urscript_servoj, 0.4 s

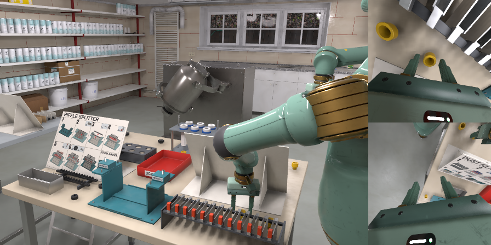R joints 118 56 -113 118 -108 100 -128, 388 -260 373, 0 0 -100, 42 91 0, 54. L joints 66 7 -105 60 95 -74 42, 455 42 41, 0 0 -100, 64 77 0, 50. Torso joints 510. Base. Camera -275 786 663, 80 -53 -27, -55 -83 1
servoj([2.0617, 0.9821, -1.9691, 2.0511, -1.8902, 1.7495, -2.2380]) # right
rq_move(130) # right
servoj([1.1486, 0.1146, -1.8368, 1.0556, 1.6645, -1.2897, 0.7374]) # left
rq_move(140) # left
set_torso([0.510])
set_base([0.000, 0.000, 0.0000])

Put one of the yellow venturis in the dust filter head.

servoj([1.1409, 0.1106, -1.8375, 1.0455, 1.6560, -1.2806, 0.7329]) # left
set_base([0.000, 0.000, -0.0002])
